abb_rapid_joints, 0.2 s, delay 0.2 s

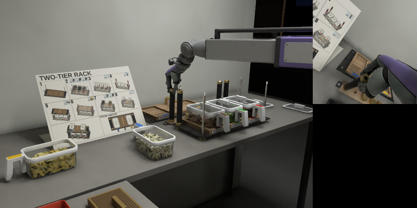R joints -33 88 258 -11 -52 19, 772 450 960, 0 0 -100, 95 31 0, 17, tips 15 30 122, 24 61 123, 7 63 123, -8 31 75, -17 31 66. Torso joints 692. Base. Camera -539 804 1274, 94 -20 -27, -21 -98 0
MoveAbsJ [-32.8,87.6,257.9,-11.0,-52.0,18.7], vmax, fine, tool0;
g_MoveTo 16.7;
Set_thumb [15.4,30.4,121.6];
Set_index [23.5,61.0,122.6];
Set_middle [6.5,63.2,123.0];
Set_ring [-8.2,30.6,74.9];
Set_little [-17.0,31.2,66.4];
Set_torso [692.5];
Set_base [0.0,0.0,0.0];

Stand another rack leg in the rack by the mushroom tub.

MoveAbsJ [-32.8,88.1,258.3,-10.9,-52.5,18.5], vmax, fine, tool0;
g_MoveTo 1.9;
Set_thumb [15.4,37.5,119.6];
Set_index [22.5,58.0,121.6];
Set_middle [5.5,57.2,121.0];
Set_ring [-8.1,29.0,68.8];
Set_little [-15.4,30.0,59.8];
